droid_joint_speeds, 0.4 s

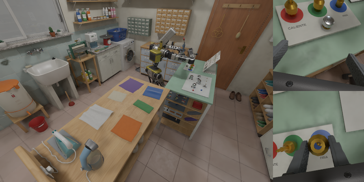R joints 84 72 -74 116 -111 106 102, 418 -392 993, 18 -37 -91, -90 -45 0, 37. L joints 84 5 -92 56 -49 55 116, 519 -142 951, -11 -77 -63, -99 14 0, 110. Torso joints 384. Base. Camera -1332 -1322 1797, 44 64 -63, 83 -56 1

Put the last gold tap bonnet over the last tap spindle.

[-0.17, -0.01, -0.08, 0.02, -0.13, -0.17, 0.10, 0.71, 0.00, 0.00, 0.00, 0.00, 0.00, 0.00, 0.00, 0.00, 0.002, 0.000, 0.000, 0.000]
